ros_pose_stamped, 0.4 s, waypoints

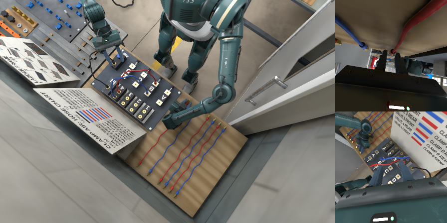R 462 -68 309, 31 54 -79, 87 -50 0, 43. L 348 275 19, -79 0 -62, 0 -100 0, 22. Base. Camera 640 366 1208, -15 -12 -98, -62 79 0
right_pose: {position: {x: 0.4623, y: -0.0684, z: 0.3090}, orientation: {x: -0.818, y: -0.472, z: -0.284, w: 0.163}}
right_gripper: {position: 0.0433}
left_pose: {position: {x: 0.3484, y: 0.2749, z: 0.0192}, orientation: {x: -0.899, y: -0.001, z: 0.438, w: 0.000}}
left_gripper: {position: 0.0222}
base: {forward: 0.0000, left: 0.0000, turn_left: 0.000}

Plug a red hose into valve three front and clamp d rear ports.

left_pose: {position: {x: 0.3480, y: 0.2747, z: 0.0191}, orientation: {x: -0.899, y: -0.001, z: 0.438, w: 0.001}}
left_gripper: {position: 0.0002}
base: {forward: 0.0001, left: 0.0001, turn_left: 0.000}
